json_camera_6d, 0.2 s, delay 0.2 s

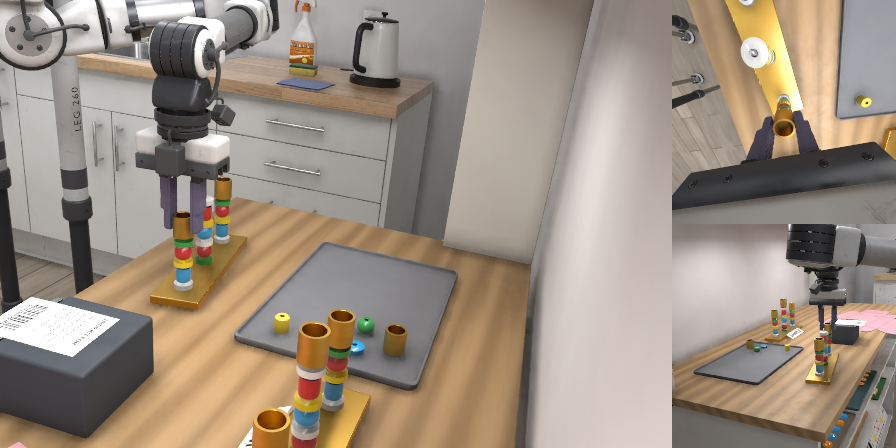R -206 -4 818, -9 92 38, 97 17 -19, 27. Base. Camera 436, 9 -92 -37
{"arm": {"position": [-0.206, -0.004, 0.818], "rotation": [0.240, -0.347, 0.907, 0.967, 0.170, -0.191], "gripper": 0.027}, "base": [0.000, 0.000, 0.000]}

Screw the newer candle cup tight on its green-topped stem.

{"arm": {"position": [-0.207, -0.004, 0.818], "rotation": [0.909, -0.081, 0.408, 0.407, 0.373, -0.834], "gripper": 0.017}, "base": [0.000, 0.000, 0.000]}
